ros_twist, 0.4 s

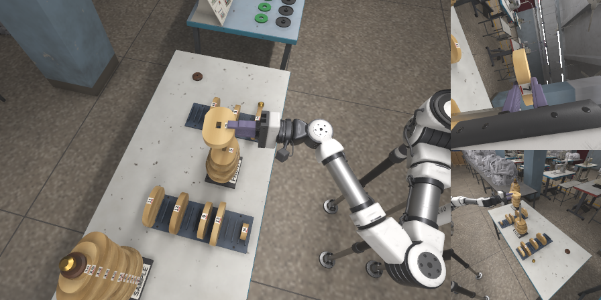R 769 134 452, 99 14 -5, 5 1 100, 20. Base. Camera 690 527 1057, 11 -47 -88, -97 -25 1

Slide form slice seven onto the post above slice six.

twist: {linear: {x: 0.003, y: -0.141, z: -0.027}, angular: {x: 0.02, y: -0.10, z: -0.23}}
gripper: {position: 0.000}
cmd_vel: {linear: {x: 0.000, y: 0.000}, angular: {z: 0.000}}
